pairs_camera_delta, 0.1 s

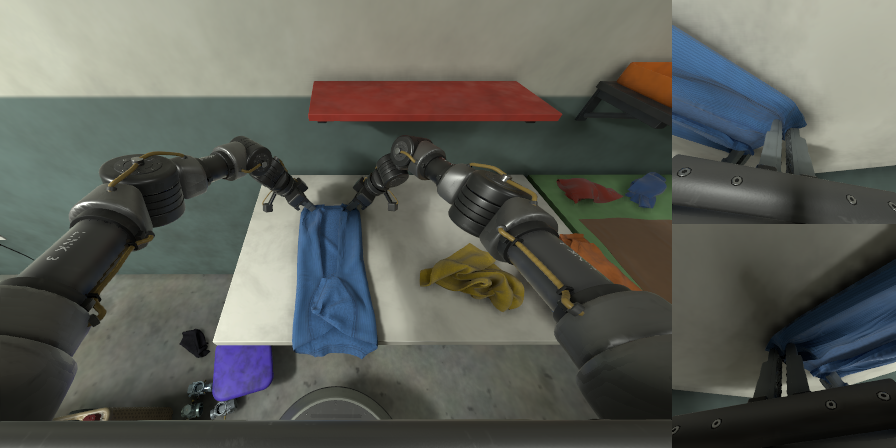R 52 -62 818, -49 41 77, -43 66 -62, 7. L -86 -60 815, 49 40 77, -44 -65 62, 7. Base. Head 0 49. Camera 1392, 0 -66 -75

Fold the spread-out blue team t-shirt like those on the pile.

R: position x=-1 y=+3 z=-1 grip=-5 | L: position x=+2 y=+2 z=-2 rotation rx=-0.1 ry=+0.0 rz=+0.0 grip=-5 | base forward=+0 left=+0 turn_left=+0.0
